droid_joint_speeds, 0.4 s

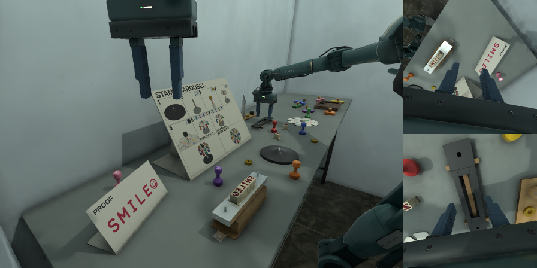R joints 64 68 -77 59 -93 76 -82, 456 -576 48, 0 0 -100, 96 -29 0, 54. L joints 108 38 -93 71 -79 102 -44, 549 259 321, 0 -1 -100, 98 21 0, 40. Torso joints 430. Base. Camera 373 534 374, 35 -86 -37, -93 -37 -2

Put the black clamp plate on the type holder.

[-0.07, -0.07, -0.01, -0.10, 0.01, -0.09, -0.03, 0.51, 0.00, 0.00, 0.00, 0.00, 0.00, 0.00, 0.00, 0.64, 0.000, 0.000, 0.000, 0.000]
